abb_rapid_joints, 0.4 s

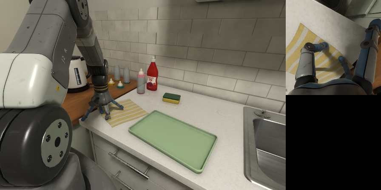R joints -34 40 100 0 40 -35, 356 227 13, 0 1 -100, 37 93 1, 44, tips 0 -29 123, 95 0 110, 0 29 123, -95 0 110. Torso joints 278. Camera -10 -222 384, 76 49 -43, 55 -84 2
MoveAbsJ [-33.8,39.8,99.9,0.5,39.7,-35.1], vmax, fine, tool0;
g_MoveTo 44.3;
Set_thumb [0.0,-28.6,123.1];
Set_index [94.7,0.0,109.9];
Set_middle [0.0,29.1,123.1];
Set_ring [-94.7,0.0,110.0];
Set_torso [277.8];

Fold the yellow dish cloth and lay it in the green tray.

MoveAbsJ [-33.9,40.1,99.7,0.4,39.8,-35.0], vmax, fine, tool0;
g_MoveTo 28.4;
Set_thumb [0.0,-19.8,123.0];
Set_index [96.4,0.0,108.3];
Set_middle [0.0,20.8,123.1];
Set_ring [-96.4,0.0,108.3];
